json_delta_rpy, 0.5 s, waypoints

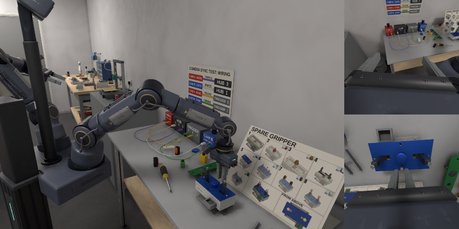R 319 -701 971, 0 0 -100, 39 92 0, 15. L 250 340 1284, 69 -58 -43, -66 -75 -5, 110. Base. Camera -452 -1004 1497, 77 56 -30, 59 -81 0

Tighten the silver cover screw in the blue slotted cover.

{"right": {"position": {"x": -0.4, "y": 0.7, "z": -21.0}, "rotation": {"roll": 0.4, "pitch": 0.0, "yaw": 30.0}}, "left": {"position": {"x": -0.1, "y": -0.2, "z": 0.1}}, "base": {"forward": 0.0, "left": 0.1, "turn_left": 0.0}}
